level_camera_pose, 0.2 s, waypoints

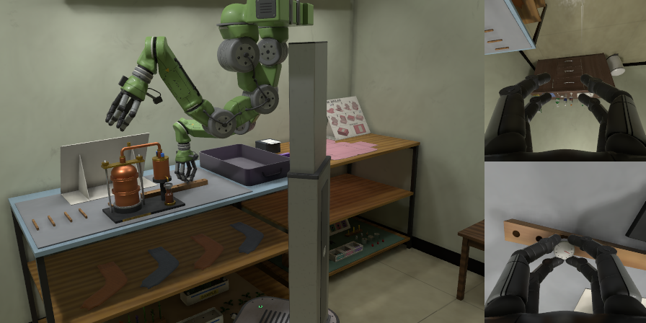R -294 620 1990, 0 100 0, -64 0 -77, 10, tips 20 -14 146, 18 12 146, -18 8 144, -18 -10 145. L -389 213 1282, -52 82 -24, 42 0 -91, 45, tips 18 31 146, 18 -31 147, -18 -31 147, -18 31 146. Base. Camera 1454, -1 26 96, 100 4 0
R426655748500600500436500423010t500500500i500500500m500500500r500500500 L403553570448582476542500409045t500500500i500500500m500500500r500500500 B500500500

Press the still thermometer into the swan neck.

R426633748500600500436500423000t499510496i500485494m500490495r500512495 L403553570448582476542500409046t500501500
